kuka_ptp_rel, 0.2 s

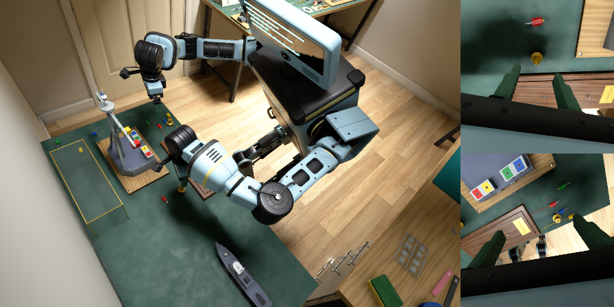R joints 115 29 -59 86 79 -115 53, 576 -183 195, 0 0 -100, 0 -100 0, 110. L joints 120 24 -84 87 -94 95 -118, 562 103 103, -1 0 -100, -1 -100 0, 53. Torso joints 297. Base. Camera 710 538 889, -36 -48 -80, -90 40 17

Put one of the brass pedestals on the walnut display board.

L: PTP_REL {A1 -1.90, A2 0.01, A3 -0.97, A4 -0.11, A5 -1.65, A6 -1.83, A7 -0.13}
